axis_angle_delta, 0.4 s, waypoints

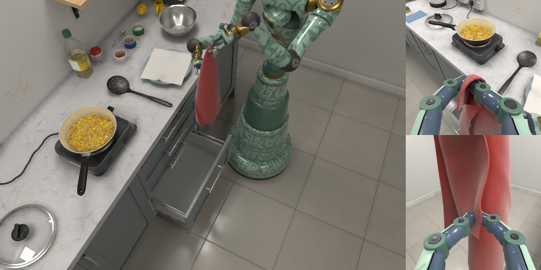R 380 -217 1100, 73 66 -17, 67 -74 1, 0, tips 0 -2 98, 0 5 98. L 435 -155 1335, 62 -63 -47, -74 -67 -7, 0, tips 0 -1 96, 0 -8 99. Camera 1258 266 2193, -47 -27 -84, -45 89 -3

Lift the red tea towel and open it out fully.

right position: 0.8 -3.1 7.0; rotation: -0.60 0.40 0.69 21.5; thumb: 0.0 2.1 -1.4; index: 0.0 -2.8 -1.9
left position: 1.1 6.8 -4.3; rotation: -0.14 0.04 -0.99 25.9; gripper: 0.1; thumb: 0.0 -1.9 -1.4; index: 0.0 3.3 -2.4
